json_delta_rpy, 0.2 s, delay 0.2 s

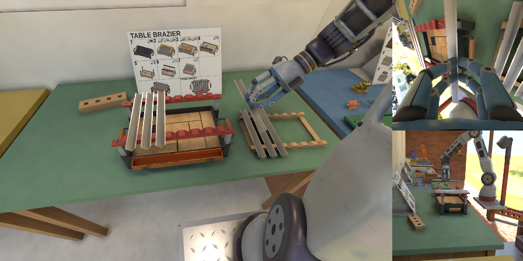R 683 -54 182, 2 69 -72, -1 -72 -69, 0, tips 18 -6 146, 18 6 146, -18 6 146, -18 -6 146. Base. Camera 307 180 503, 65 -9 -76, -14 -99 0

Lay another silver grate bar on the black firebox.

{"arm": {"position": {"x": 2.1, "y": 26.5, "z": -0.1}}}
